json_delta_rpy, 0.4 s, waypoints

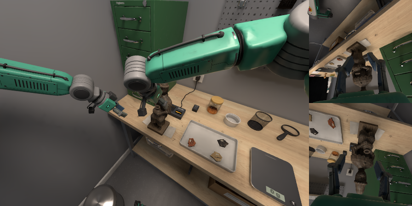R 499 52 274, 46 -21 -86, 42 91 0, 75. L 497 227 194, 31 -43 -85, 81 59 0, 38. Base. Head 8 42. Camera 128 16 606, 74 10 -67, 13 -99 0

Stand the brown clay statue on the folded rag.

{"right": {"position": {"x": -55.6, "y": -7.5, "z": 18.7}, "rotation": {"roll": -0.1, "pitch": 0.3, "yaw": -0.2}}, "left": {"position": {"x": -0.4, "y": -0.4, "z": 0.4}}, "base": {"forward": -0.1, "left": 0.0, "turn_left": 0.0}, "head": {"pan": -0.2, "tilt": -0.1}}
